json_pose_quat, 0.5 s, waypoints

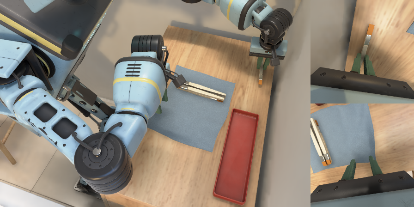R 403 -96 80, 17 -2 -98, -12 -99 0, 40. L 698 208 27, 7 17 -98, -100 0 -7, 11. Base. Camera 537 -609 771, -17 58 -79, 96 27 -1
{"right": {"position": [0.403, -0.096, 0.080], "rotation": [0.006, 0.994, -0.059, 0.087], "gripper": 0.040}, "left": {"position": [0.698, 0.208, 0.027], "rotation": [0.086, -0.707, 0.701, 0.036], "gripper": 0.011}, "base": [0.000, 0.000, 0.000]}

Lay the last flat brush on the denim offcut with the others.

{"left": {"position": [0.674, 0.194, 0.064], "rotation": [0.080, -0.759, 0.645, 0.043], "gripper": 0.000}}
